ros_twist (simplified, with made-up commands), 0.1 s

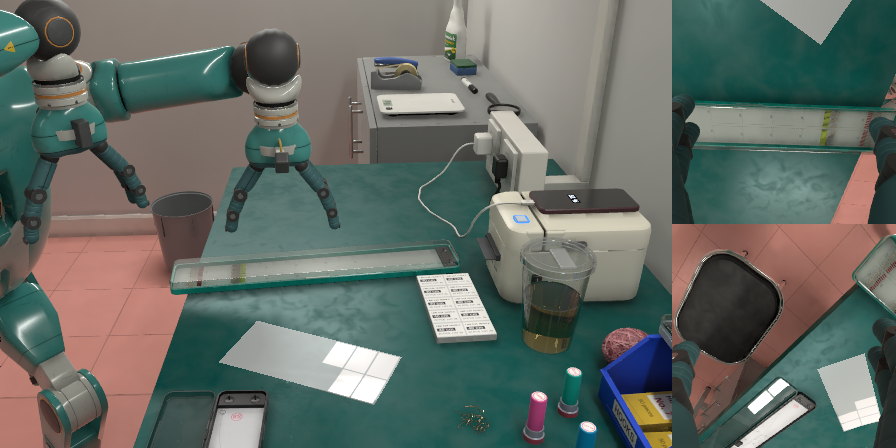R 431 82 951, 0 0 -100, 0 100 0, 126, tips 0 -75 146, 12 74 147, -12 74 147. L 552 313 895, -1 0 -100, -64 -77 0, 126, tips 0 75 145, 12 -74 147, -12 -74 147. Camera 1207 -230 1310, -63 63 -45, 71 70 -2

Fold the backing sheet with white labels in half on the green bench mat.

right_twist: {linear: {x: 0.000, y: 0.000, z: 0.000}, angular: {x: 0.00, y: 0.00, z: 0.00}}
right_gripper: {position: 0.126}
right_thumb: {thumb_x: 0.000, thumb_y: 0.000, thumb_z: 0.000}
right_index: {index_x: 0.000, index_y: 0.000, index_z: 0.000}
right_middle: {middle_x: 0.000, middle_y: 0.000, middle_z: 0.000}
left_twist: {linear: {x: 0.150, y: -0.089, z: -0.097}, angular: {x: 0.01, y: 0.00, z: -0.51}}
left_gripper: {position: 0.126}
left_thumb: {thumb_x: 0.000, thumb_y: 0.000, thumb_z: 0.000}
left_index: {index_x: 0.000, index_y: 0.000, index_z: 0.000}
left_middle: {middle_x: 0.000, middle_y: 0.000, middle_z: 0.000}
